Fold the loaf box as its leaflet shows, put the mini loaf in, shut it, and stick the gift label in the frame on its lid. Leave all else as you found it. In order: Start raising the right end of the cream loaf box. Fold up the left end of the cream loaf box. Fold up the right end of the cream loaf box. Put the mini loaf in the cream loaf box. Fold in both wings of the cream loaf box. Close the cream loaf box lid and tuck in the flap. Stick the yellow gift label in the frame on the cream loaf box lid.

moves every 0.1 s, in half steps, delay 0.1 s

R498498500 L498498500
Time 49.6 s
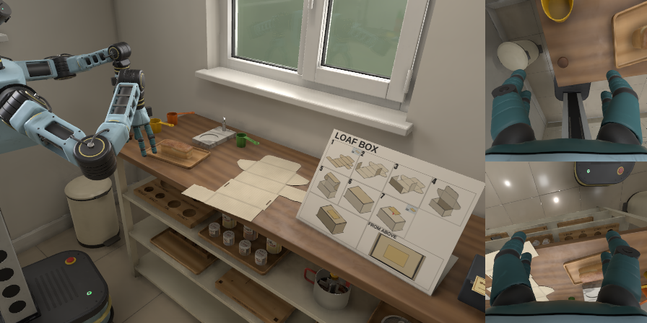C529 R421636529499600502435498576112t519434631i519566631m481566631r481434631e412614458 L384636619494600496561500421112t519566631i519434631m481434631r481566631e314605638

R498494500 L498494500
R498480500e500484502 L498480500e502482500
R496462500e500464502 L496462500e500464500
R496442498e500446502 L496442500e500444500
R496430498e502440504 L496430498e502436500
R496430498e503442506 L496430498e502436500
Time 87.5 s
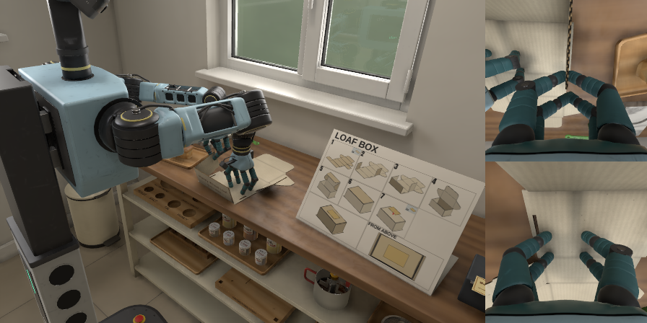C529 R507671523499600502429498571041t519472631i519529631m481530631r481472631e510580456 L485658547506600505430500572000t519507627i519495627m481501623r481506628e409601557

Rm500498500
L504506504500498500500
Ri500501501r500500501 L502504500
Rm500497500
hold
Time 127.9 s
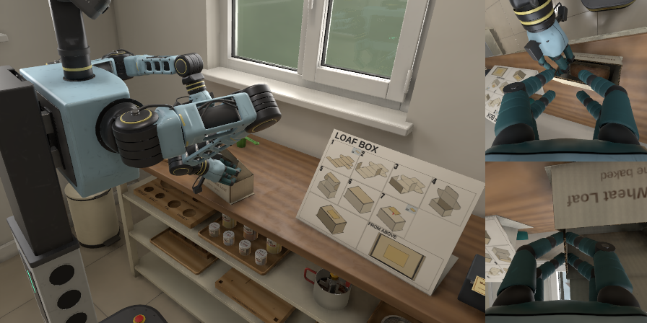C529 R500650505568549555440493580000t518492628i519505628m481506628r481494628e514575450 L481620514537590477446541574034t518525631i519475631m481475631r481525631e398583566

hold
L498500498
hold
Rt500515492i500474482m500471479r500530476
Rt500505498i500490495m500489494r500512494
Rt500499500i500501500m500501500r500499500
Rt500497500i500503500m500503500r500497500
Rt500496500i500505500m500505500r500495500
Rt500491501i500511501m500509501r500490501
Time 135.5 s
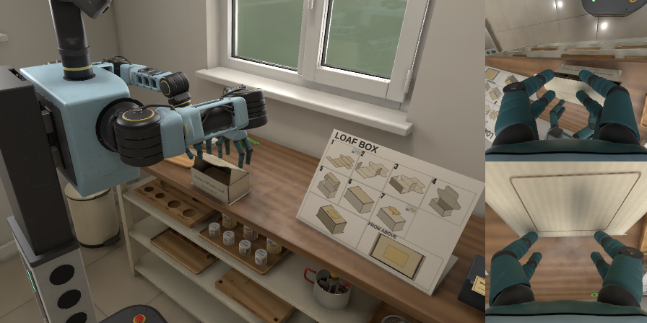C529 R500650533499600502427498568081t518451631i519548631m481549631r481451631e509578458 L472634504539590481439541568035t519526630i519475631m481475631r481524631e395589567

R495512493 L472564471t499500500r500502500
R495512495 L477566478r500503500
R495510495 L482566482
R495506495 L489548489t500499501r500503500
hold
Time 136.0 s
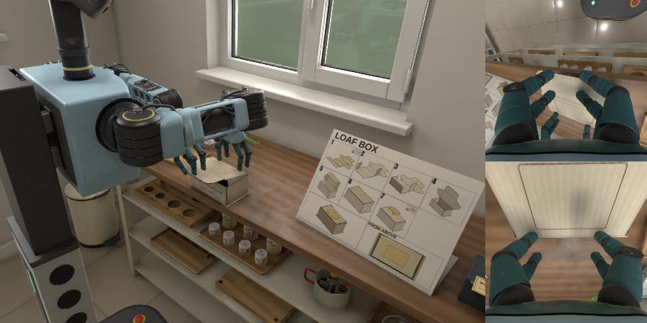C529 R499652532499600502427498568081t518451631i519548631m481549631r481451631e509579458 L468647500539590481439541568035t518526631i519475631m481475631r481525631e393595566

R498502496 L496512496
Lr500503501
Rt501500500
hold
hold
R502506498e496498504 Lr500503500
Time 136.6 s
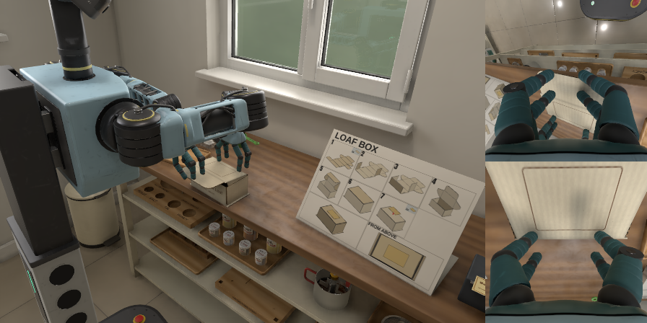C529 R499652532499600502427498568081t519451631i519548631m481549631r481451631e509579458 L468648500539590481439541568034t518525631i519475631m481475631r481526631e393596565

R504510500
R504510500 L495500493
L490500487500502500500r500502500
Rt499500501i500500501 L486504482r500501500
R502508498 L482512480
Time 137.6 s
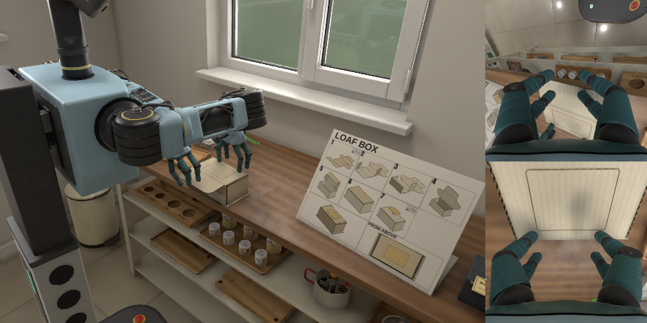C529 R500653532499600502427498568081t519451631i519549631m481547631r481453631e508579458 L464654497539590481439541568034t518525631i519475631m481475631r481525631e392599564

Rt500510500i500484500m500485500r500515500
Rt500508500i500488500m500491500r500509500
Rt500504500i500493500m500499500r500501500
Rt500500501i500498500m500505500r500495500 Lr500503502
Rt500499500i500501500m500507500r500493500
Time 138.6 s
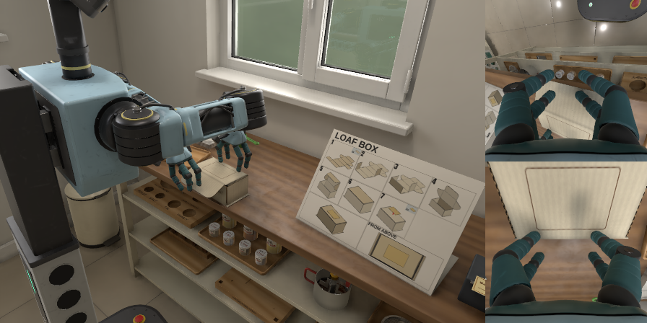C529 R500653532499600502427498568072t519455631i519543631m481545632r481455631e508579458 L465659498539590481439541568034t518525631i519475631m481475631r481523631e392601564

Rt500497500r500498500 L506532501r500507502e506508497
L502528498r500508502
Rm500501500 L502524498r500509502
L502522502
Lr500510502
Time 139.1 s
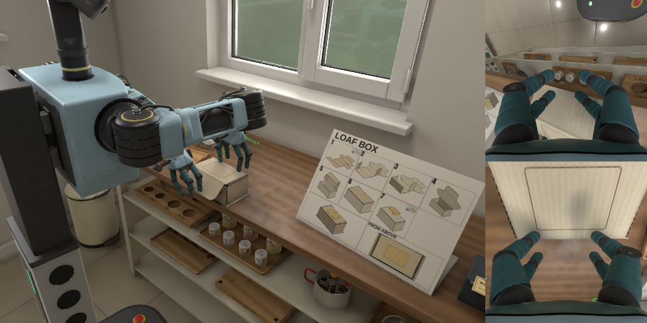C529 R500653533499600502427498568073t519455631i519544631m481546632r481453632e508579458 L465664498539590481439541568034t518525631i519475631m481475631r481525631e392602563

L502510502
Lr500508501
hold
Lr500505500
Lr500504500
R500506498 Lr500503500
R504500502 Lr500502500
R509494505
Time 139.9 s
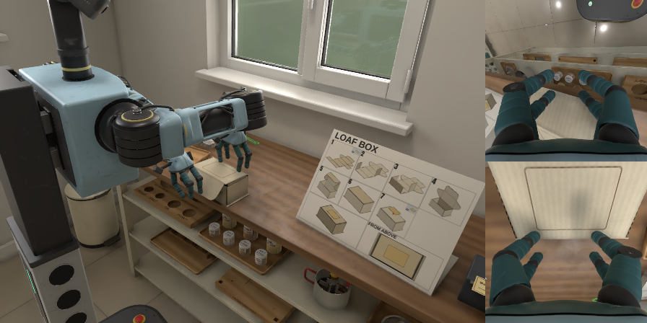C529 R500653533499600502427498568074t519454631i519545631m481546632r481453632e508579458 L465665498539590481439541568034t518525631i519475631m481475631r481529631e392603563

R518492514 Lr500501500
R522494520
R518504516t500499500i500502501m500502500r500498500 Lr500497500
R509516505 Lr500496500
Ri500502501 L500488498
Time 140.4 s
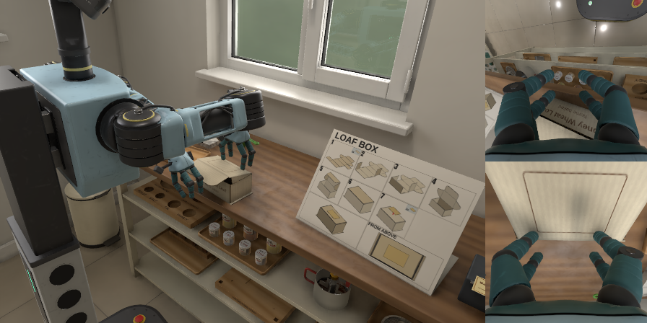C529 R503652536498600502427497568080t519452631i519548631m481547632r481452632e507580460 L466664498539590481439541568034t518525631i519475631m481475631r481528632e392603563

Ri500502500 L500478500
R500514498t499499500 L502468502
L506464501
Ri500502500 L509466505
L513468511
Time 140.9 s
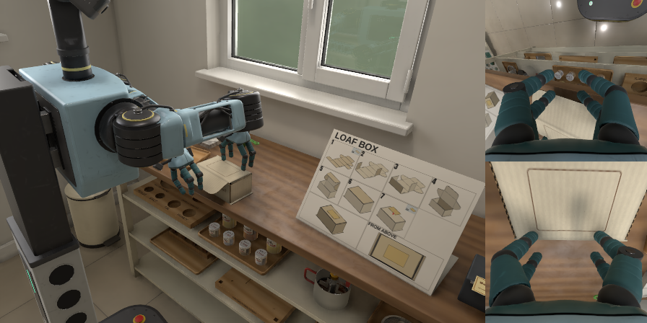C529 R503653535499600502427498568080t519452631i519548631m481548632r481452632e506581460 L466659498539590481439541568034t518525631i519475631m481475631r481526632e392600564

L518472516
L523472522r500499499
Ri500502500 L527472527
Rt501499500 L528472531502500500500
Ri500500501 L530476533r500498499
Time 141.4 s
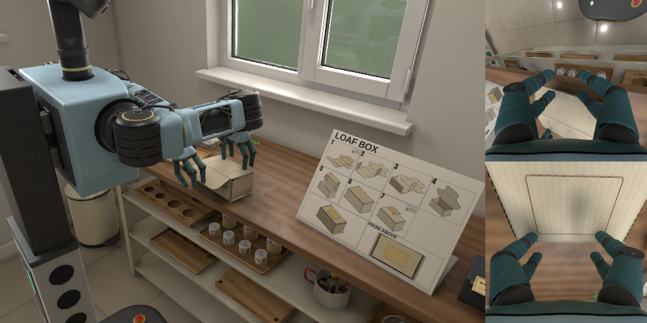C529 R504652536499600502427498568084t517450631i519551630m481548632r481452632e506580460 L469655501538590480439541568034t518525631i519475631m481475631r481527631e393598565

L528480531
Rt502502501i500497502 L523486525
hold
Rt503503501i500495502 Lr500498500
Rt503503501i500494502
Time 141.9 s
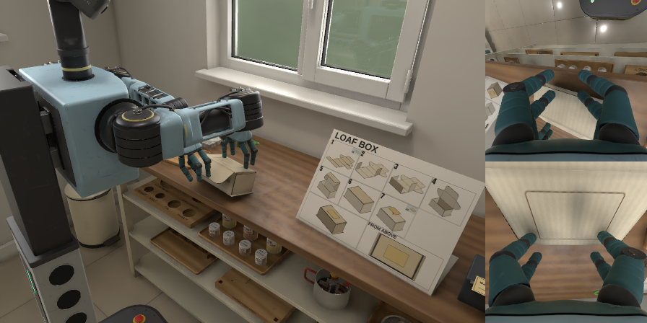C529 R505651537499600503428497569088t517449631i519553630m481548632r481452632e507580460 L472652504538590480438541567034t518525631i519475631m481475631r481527631e394597565

R489522489498498498500t503504501i500493502 L509496511r500497500
Rt503504501i500492502 Lr500496499
Rt504505501i500491502 L507498509r500495499
R493516491498500498500i500490502 L500500504504504498500r500494499
R495510495498502498500 L494506499504506498500
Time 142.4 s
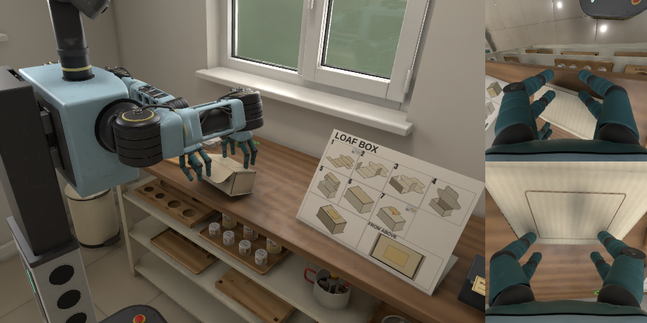C529 R505651537499600503428497569088t518449631i519553630m481548632r481452632e507580460 L472652504538590480438541567034t518525631i519475631m481475631r481528632e393597565

R493508491t503506501i500489502 L491514495r500493498
R488508487i500488502 L489522493
R486510484i500488502 L489528489502504498500
R484512482t501506501i500488501 L488534487
R484512480i500488501 L488536487
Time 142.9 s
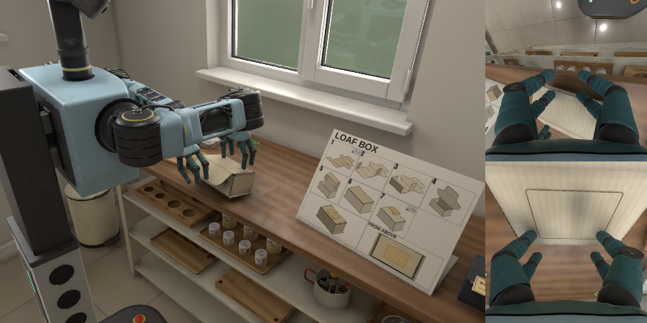C529 R503651535499600503428497570083t521451631i519550631m481548632r481452632e507580459 L469656503538590480440540569034t518525631i519475631m481475631r481524630e392599565

R486512480e507494493 L491538489
R486512480i500489501 L493538491
R486512482 L497534492r500497500
R488512487t499504501 L500518496r500498500
Rt498500500i500496501 L500498496e504492502
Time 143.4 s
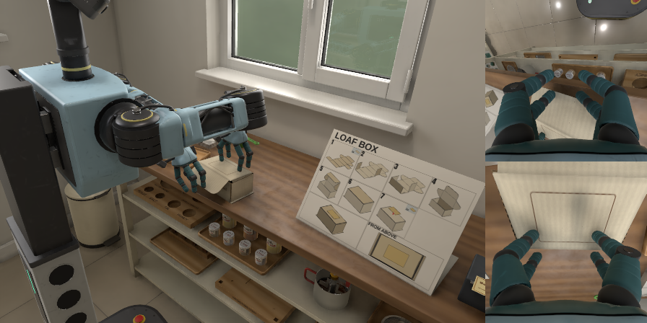C529 R500652532499600503428498570072t521454632i519543632m481548632r481452632e509578458 L468662501538590480440541569034t518525631i519475631m481475631r481522630e392602564

Ri500498500 L498480496r500501501
Rt499499499i500499500 L495470495r500502501
Rt499499499i500501500 L493462493
Ri500502500 L491458493r500502500
Rt499498500i500504500 L493466495r500502500
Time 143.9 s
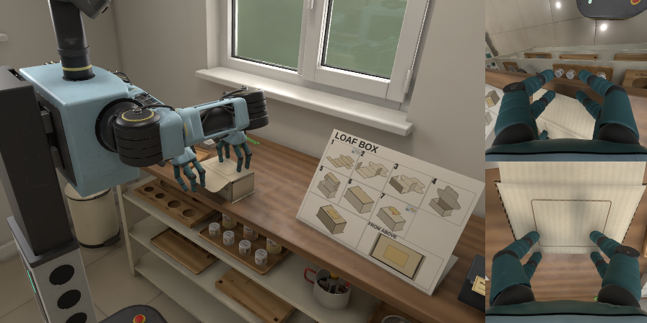C529 R500653532499600503429497570072t519454631i519542632m481548632r481452632e509578457 L467658501539590480440541569034t518525631i519475631m481475631r481524631e392599565

Ri500505500
Rt499497500i500506500 Lr500501500
Rt500497500i500507500
Ri500507500
Ri500508500
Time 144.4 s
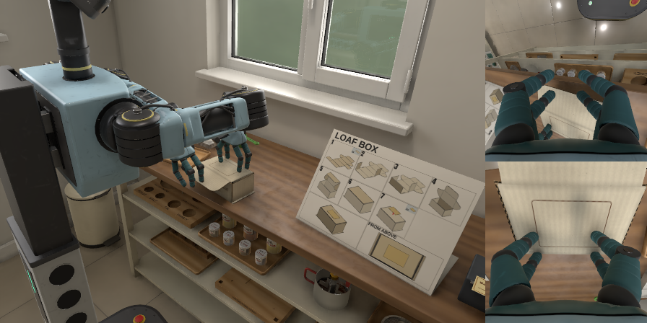C529 R500653532499600503428497570076t518452631i519544631m481548632r481452632e509578457 L467655500539590480440541569034t518525631i519475631m481475631r481525631e392598565

Ri500509499 L498498500
L502490504500502500500
Ri500508499 L509484509
L516488512500504500500
R502502496i500501500m500501499 L516500512
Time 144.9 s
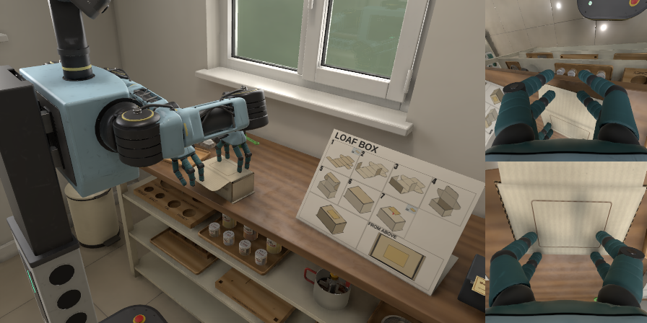C529 R500653532499600502428498570086t518450631i519552631m481548632r481452632e509578458 L467654501538590480441541570034t518525631i519475631m481475631r481526631e392597565

R506494501500502500500t501500500i500497500 L511506509
R517484510500504500500i500496500
R542482535
R563486557i500497500 L500500498
R556506552t500501500
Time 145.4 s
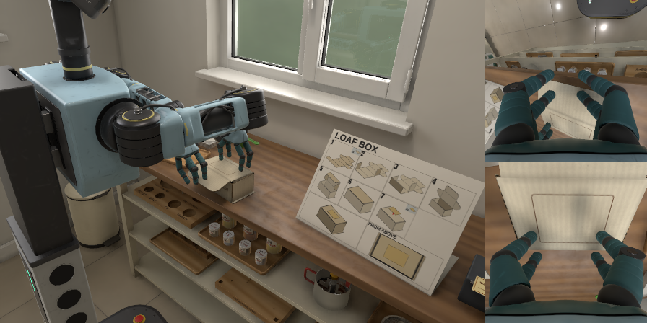C529 R505651536499600502429498571083t519451631i519550631m481549631r481452632e506579461 L469654503538590480442541570034t518525631i519475631m481475631r481526631e392597565

R534522532
R511528509
R497524494
hold
hold
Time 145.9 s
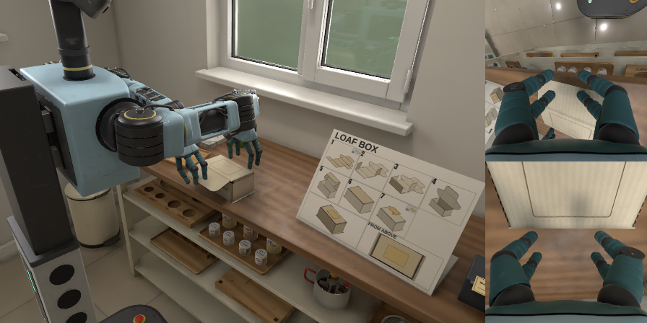C529 R509655540499600502430498571081t519451631i519549630m481549631r481452632e502583464 L469654503538590479442541570034t518525631i519475631m481475631r481525631e392597565

hold
R498502496
Ri500500501
Rt499500500
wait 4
R500500496
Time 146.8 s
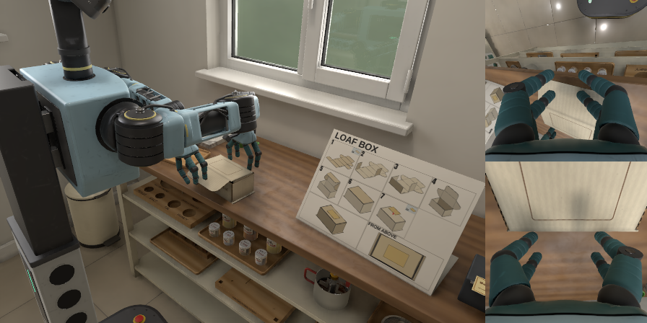C529 R509655540499600502430498571081t518451631i519549631m481549631r481452632e502584464 L469654503538590479442541570034t518525631i519475631m481475631r481525631e392597565

Ri500499500
hold
Rt501500500
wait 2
L500510500
L502520502
L502526504
L504528502
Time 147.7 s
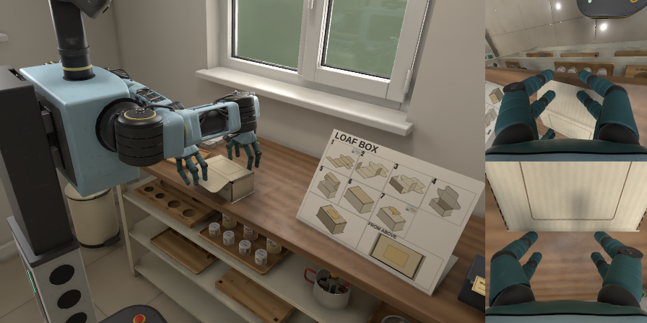C529 R509655540499600502430498571081t519451631i519548631m481549631r481452632e503584464 L469657503538590479442541570034t518525631i519475631m481475631r481525631e392598565

Lr500501500
L502512500
hold
hold
hold
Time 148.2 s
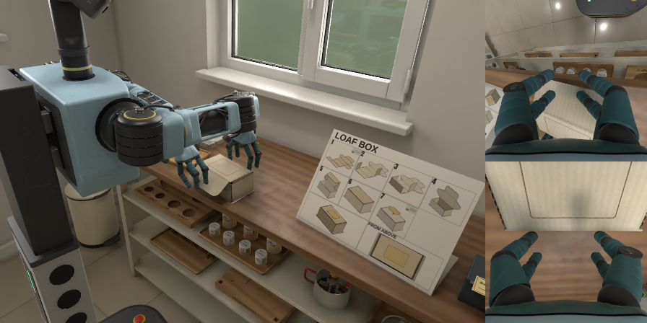C529 R509655540499600502429498571081t519451631i519548631m481549631r481452632e503584464 L470659504538590480442541570034t518525631i519475631m481475631r481525631e392599565

L502512498
L502522500r500502501
L500528498
L500528496r500503501
L500524496
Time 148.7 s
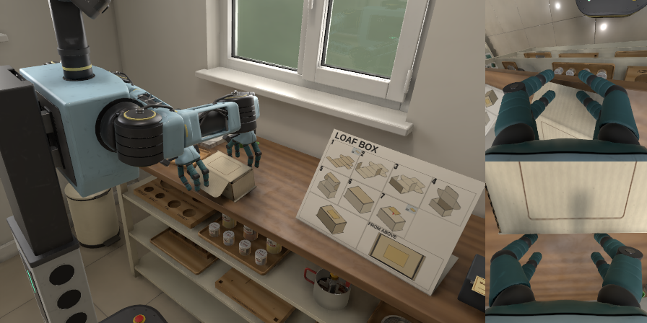C529 R509656540499600502429498571081t519451631i519548631m481549631r481452632e503584464 L470663504538590480442541570034t518525631i519475631m481475631r481526631e392601564

L500520496
L500514498
hold
hold
hold
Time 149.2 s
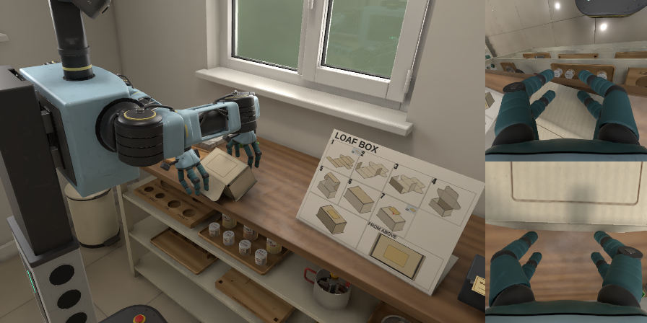C529 R509655540499600502430498571081t519451631i519548631m481549631r481452632e503584464 L470665503538590479442541570034t518525631i519475631m481475631r481526631e392602563

Ri500500499
Lr500500499
L500498498
R502504498500504500500i500501500 L498492498500502500500
R506508497500506500500 L494484499500506500500
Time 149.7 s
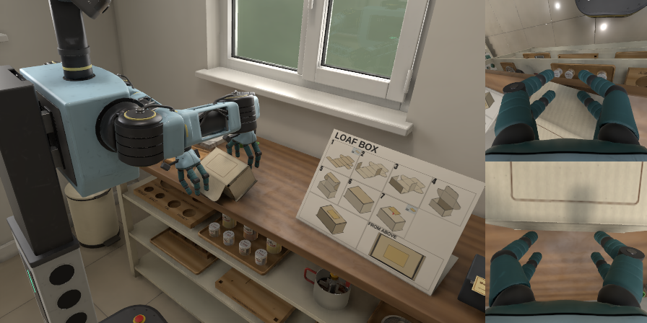C529 R509656540499600502430498571081t519451631i519548630m481549631r481452632e503584464 L470665504538590479442541570034t518525631i519475631m481475631r481526631e392602563

R508516499500506500500 L494478501r500500501
R506522501 L494474501
R504528502 L498474500r500500501
R504532502i500499501 L498472500
R502534500 L500474500
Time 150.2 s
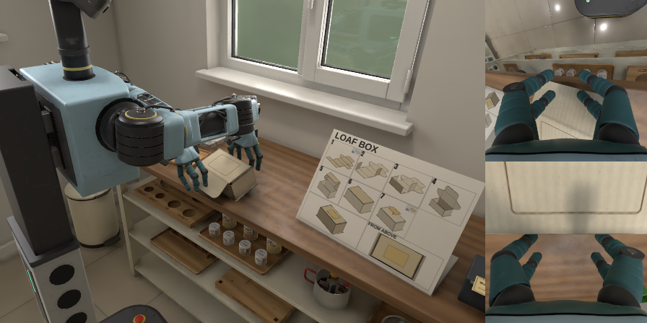C529 R510661540499600502432498573082t519451631i519549631m481549631r481452632e500587465 L469660504537590478443541572034t518525631i519475631m481475631r481525631e392600564

R502532500 L502476500
R500532498 L504478502
R500528496 L504480500
R498520496i500499500 L502486500
hold
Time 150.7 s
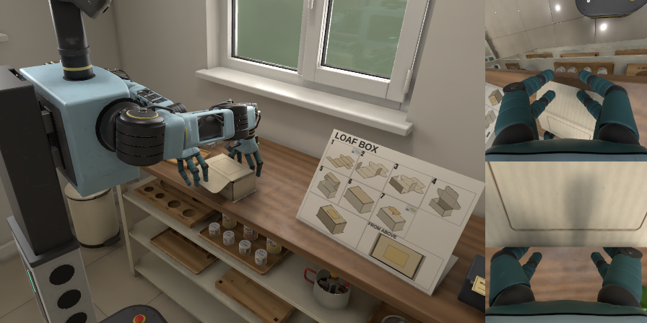C529 R510666541499600502432498573081t519451631i519549632m481549631r481452632e498591467 L470656504537590478443541572034t518525631i519475631m481475631r481525631e392598565

L500496498
hold
L500498498
hold
R500494496 L500496498
R502468496e510478497 L500486498
R504436498e519460494 L500470498e504482504
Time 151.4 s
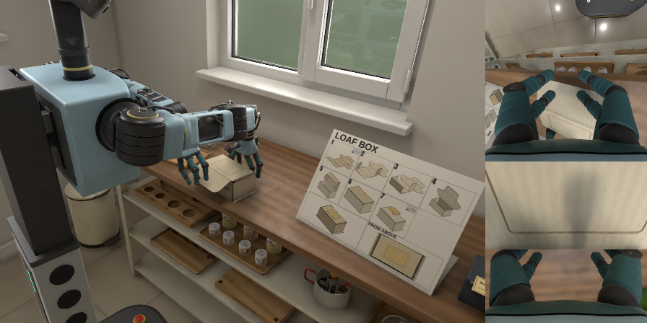C529 R510666541499600502432498573081t519451631i519548631m481549631r481452632e498590467 L470656504537590478443541572034t518525631i519475631m481475631r481525631e392598565

R504412498e523448491 L502448500e507470507
R504406496e521448489 L504428504
R504430496 L509414511
R502458496 L514406516
L521408522
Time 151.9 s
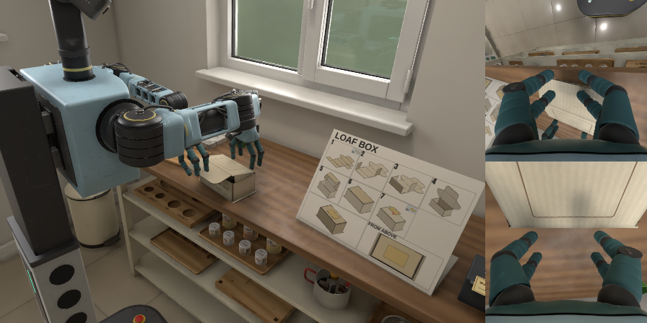C529 R511652540500600502432498573081t519451631i519548631m481549631r481452632e502582465 L471644506538590479443541572034t518525631i519475631m481475631r481525631e392591567

L525416523
L520440518
hold
hold
hold
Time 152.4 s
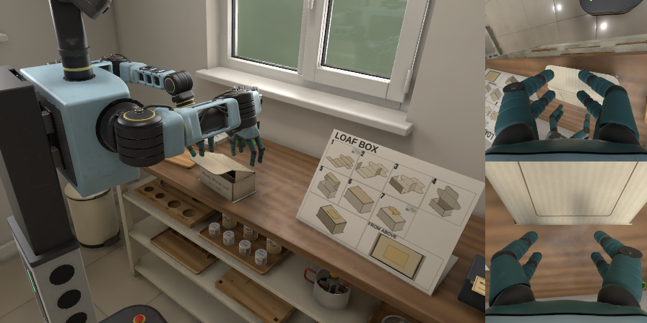C529 R511651541499600502432498573081t519451631i519548631m481549631r481452632e502581465 L474631509537590478443541572034t518525631i519475631m481475631r481525631e394586567

hold
hold
R482492488509500491500
R465486480516500482500
R461492474518500480500
R467504476514500486500 L500498496
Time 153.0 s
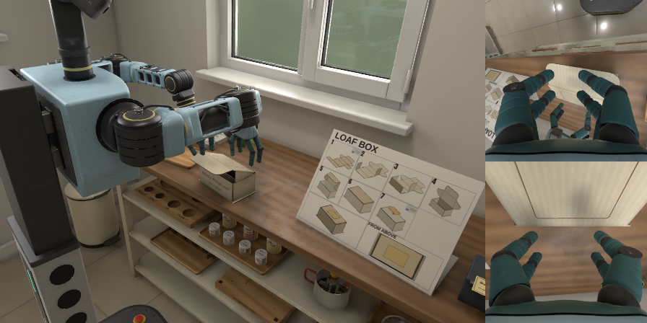C529 R508650539507599508432499573081t519451631i519548631m481549631r481452632e507577460 L475631510537590478443541572034t518525631i519475631m481475631r481525631e394586567

R478512480
R484514488504500498500
R491514491i500500499
R493518493
R500516498i500501500
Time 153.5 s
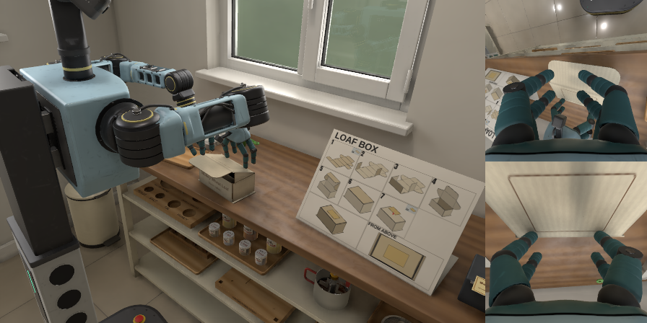C529 R505651537510599512432498573081t519451631i519548631m481549631r481452632e509577458 L475631509537590478443541572034t518525631i519475631m481475631r481525631e394586567

R506510503
R513506509t500500501
R520506514
R522506518t499500501
R524506519
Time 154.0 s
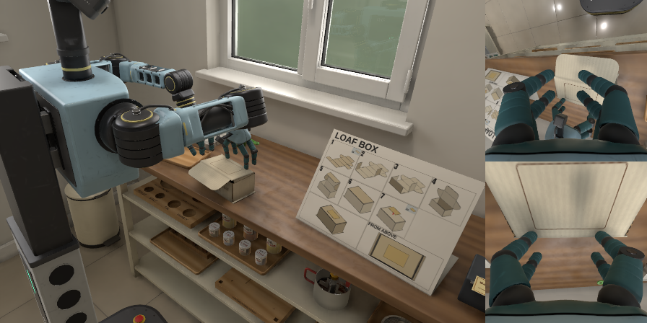C529 R507652538510599511432499573083t519450631i519550631m481549631r481452632e508578459 L474631509537590478443541572034t518525631i519475631m481475631r481525631e394586567

R524508519t499501500
R524510519i500499501
R522510520t500502500i500498501
R518510516
R511510511
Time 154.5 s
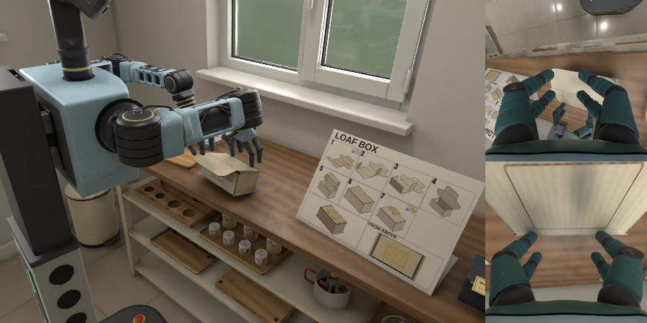C529 R512652543509599511432498573083t518451631i519550631m481549631r481452632e505581462 L475631509537590478443541572034t518525631i519475631m481475631r481525631e394586567

hold
Ri500497500
hold
hold
hold
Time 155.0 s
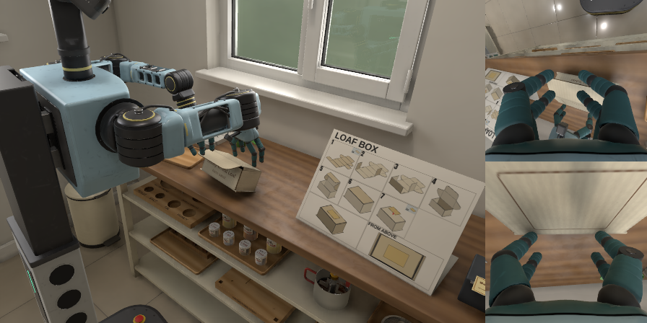C529 R513653544510599511432498573083t518451631i519549631m481549631r481452632e504581463 L475631509537590478443541572034t518525631i519475631m481475631r481525631e394586567

R491502493t501502500i500497501
R484500488500498500500
R480498484t501503500e509488491
R480498480e511486489
R480502480
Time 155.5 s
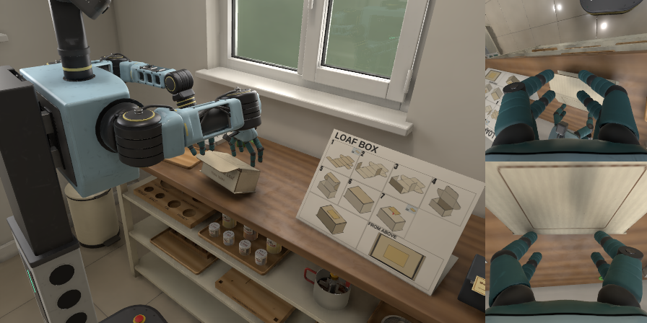C529 R511652542509599512431498572081t519451631i519548631m481549631r481452632e506579461 L475631509537590478443541572034t518525631i519475631m481475631r481525631e394586567

R479504478
R482504480
R484504480
R486506484
R490504487
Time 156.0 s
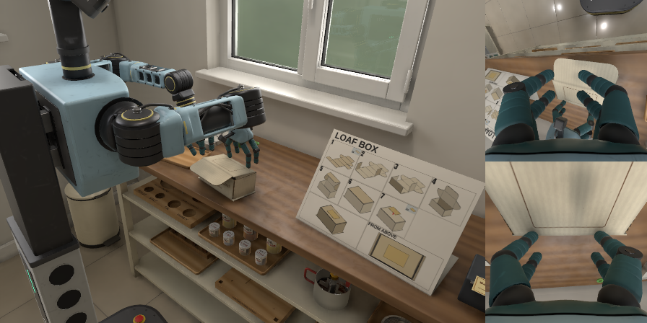C529 R507652539509599512431498572080t519452631i519549631m481549631r481452632e508578459 L474631509537590478443541572034t518525631i519475631m481475631r481525631e394586567

R495498491496500502500
R502490496495500505500t499501501
R506490503493500507500t499500501i500497500
R511490509493500507500
R509494509495500507500t500499500i500500499
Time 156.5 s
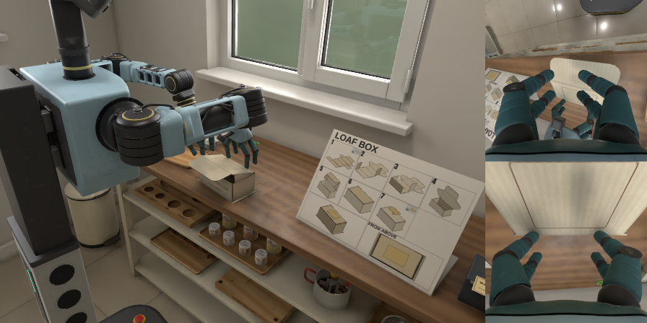C529 R507651538507599509431498572078t518453632i519547632m481549631r481452632e507578460 L475631510537590478443541572034t518525631i519475631m481475631r481525631e394586567

R507496505t500499499i500502499
hold
R500500498500500500500i500502500 L500500498
hold
hold
R498506498 L495506495
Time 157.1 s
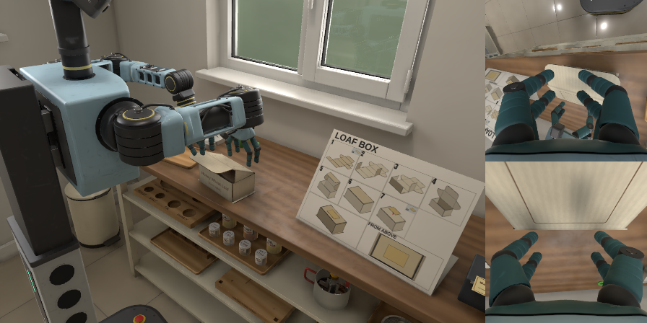C529 R508651539505600507431498572081t518452631i519549631m481549631r481452632e506579461 L475631510537590478443541572034t518525631i519475631m481475631r481525631e394586567

R498512498 L493512491
R498516498 L488518487
R496518498 L488522485
L486522486
R498510498 L484526486
